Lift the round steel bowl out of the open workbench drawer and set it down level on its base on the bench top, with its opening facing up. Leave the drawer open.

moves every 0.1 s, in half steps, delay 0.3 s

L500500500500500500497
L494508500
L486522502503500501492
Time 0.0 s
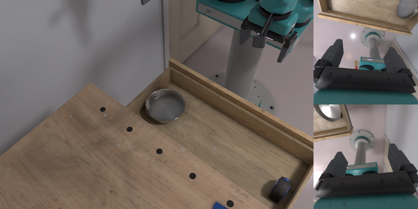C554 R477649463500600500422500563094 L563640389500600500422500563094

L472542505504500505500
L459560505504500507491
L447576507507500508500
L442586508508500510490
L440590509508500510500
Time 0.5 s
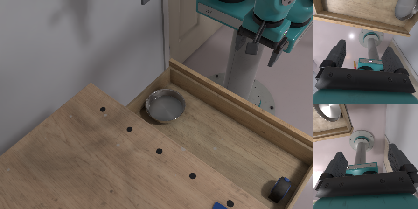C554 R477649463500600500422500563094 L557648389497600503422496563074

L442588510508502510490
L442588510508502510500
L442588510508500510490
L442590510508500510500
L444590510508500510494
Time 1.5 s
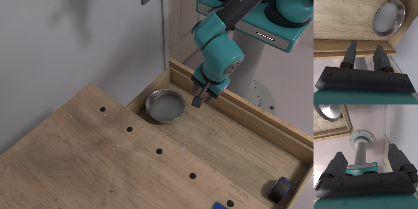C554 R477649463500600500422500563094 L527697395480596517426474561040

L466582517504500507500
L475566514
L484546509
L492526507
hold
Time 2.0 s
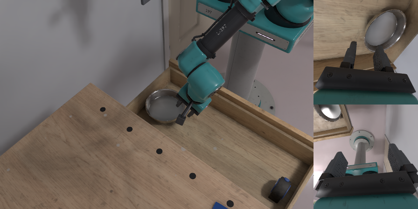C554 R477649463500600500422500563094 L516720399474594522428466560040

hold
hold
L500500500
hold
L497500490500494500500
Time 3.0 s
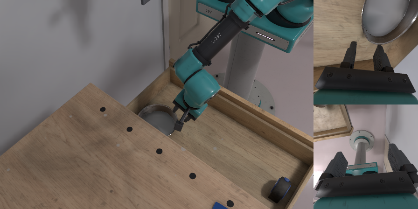C554 R477649463500600500422500563094 L513723395472594519422466553040

L483538493500486500500
L486538502500494500460
L489532504
L491526505
L494516502
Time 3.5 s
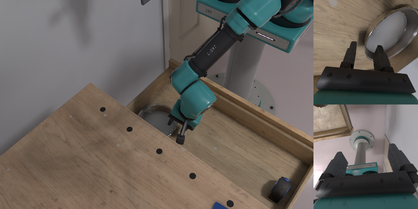C554 R477649463500600500422500563094 L509732390469594515415465539036

hold
hold
hold
L503486503
L504468505
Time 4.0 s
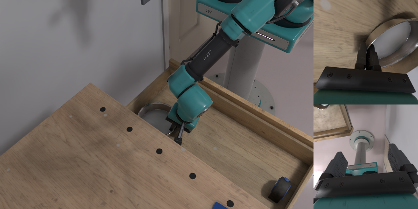C554 R477649463500600500422500563094 L507735391468594515415465539005

L507442508
L513420513
L514404512501492502500
L513396508501484502500
L511390509501474502500
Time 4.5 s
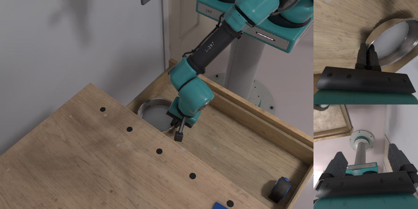C554 R477649463500600500422500563094 L509724393469594514415466540004

L511394509501468502500
L508402506501466502500
L504414501503468501500
L503438497502474499500
L501458496500480500500
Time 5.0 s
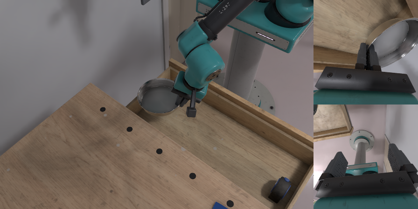C554 R477649463500600500422500563094 L512696395466594506408465518004

L499480498501490502500
hold
hold
hold
L492494488499494503500
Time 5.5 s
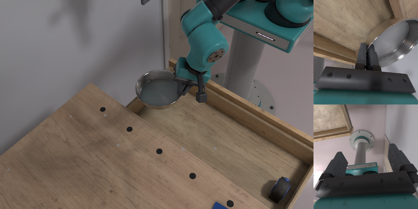C554 R477649463500600500422500563094 L512687394466594502406466503004

L483490474499486503500
L473490456501478502500
L464490442501472502500
L458494436499468503500
L455498433499466503500
L454500431501466502500
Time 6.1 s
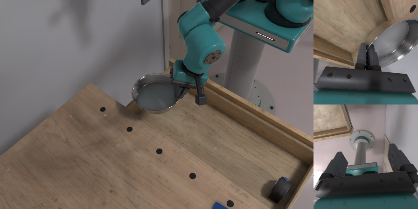C554 R477649463500600500422500563094 L508685387466594497407466491004

L454502431499466503500
L454504431499466503500
L456508434499468503500
L459518438499472503500
L466528446499476503500
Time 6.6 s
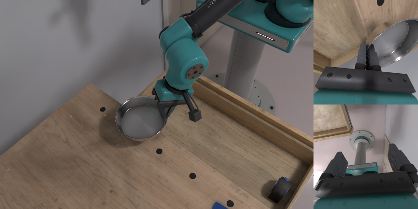C554 R477649463500600500422500563094 L496685369468594486414466462004

L478534465499486503500
L489530485
L496524495498500501500
L497518499
L500508500
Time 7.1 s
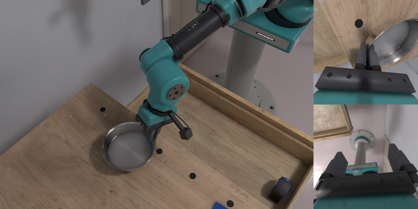C554 R477649463500600500422500563094 L488692356471594480424465446004

L500502500
hold
hold
L500504500499500498526
hold
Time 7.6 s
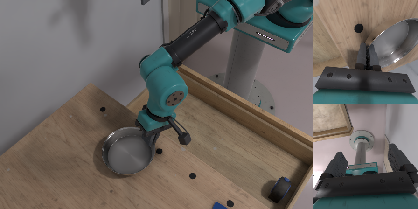C554 R477649463500600500422500563094 L488695355471594480424465446004

hold
hold
hold
hold
L501492502
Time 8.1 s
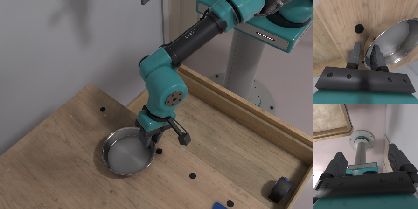C554 R477649463500600500422500563094 L488696355472594480424465446030

L506480504
L513460508500500500529
L521444514
L530430522500500500540
L541428531500500500540
L548432533500500500540
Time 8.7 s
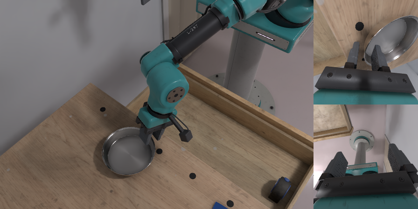C554 R477649463500600500422500563094 L490690357471594480424465446034

L548444533500500500537
L540456527
L527468519502500499500
L514484512
L506494504
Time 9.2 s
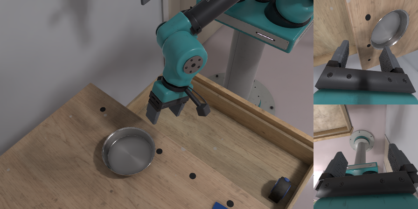C554 R477649463500600500422500563094 L501672365471593479424464446079

L501500502
L500500500
hold
hold
hold
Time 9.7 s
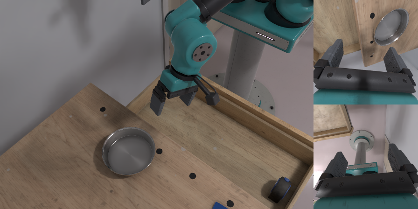C554 R477649463500600500422500563094 L504669367471594480424465446094

hold
hold
hold
hold
hold
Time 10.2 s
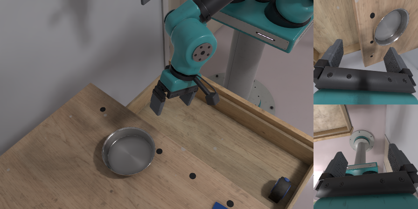C554 R477649463500600500422500563094 L504669367471594480424465446094

hold
hold
hold
hold
hold
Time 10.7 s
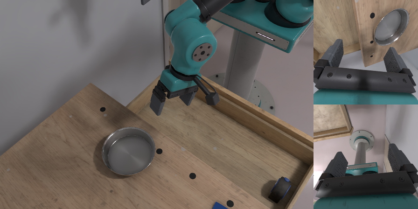C554 R477649463500600500422500563094 L504669367471594480424465446094

done
